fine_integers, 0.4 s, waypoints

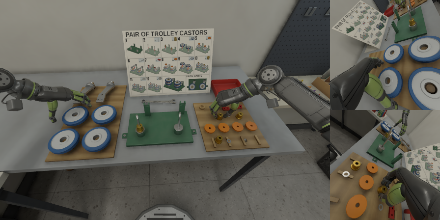R 488 -239 24, 0 2 -100, 10 99 2, 25, tips 15 26 124, 23 66 126, 6 66 125, -10 40 66, -21 39 60. L 469 373 62, 1 1 -100, -63 78 0, 96, tips 15 20 119, 21 -113 120, 4 -113 121, -13 -114 118, -28 -111 98. Base. Head 0 48. Camera 101 1 488, 67 0 -75, 0 -100 0
48814,-23874,2399,1560,31361,368,2529,1524,2617,12422,2344,6641,12553,635,6650,12548,-979,4020,6619,-2141,3872,5999,46933,37265,6199,-10400,29527,54,9600,1507,1950,11895,2098,-11314,11998,394,-11339,12083,-1264,-11442,11771,-2811,-11107,9757,0,0,0,11,8392

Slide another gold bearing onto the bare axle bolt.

48808,-23883,2359,1561,31350,464,1073,1531,3234,12426,2344,5706,12555,634,5726,12554,-981,4024,6616,-2121,3867,6006,46991,37348,6113,-10526,29577,41,9600,1516,1949,11855,2092,-11296,11962,396,-11350,12078,-1270,-11517,11687,-2811,-11125,9772,3,-14,-2,40,8372
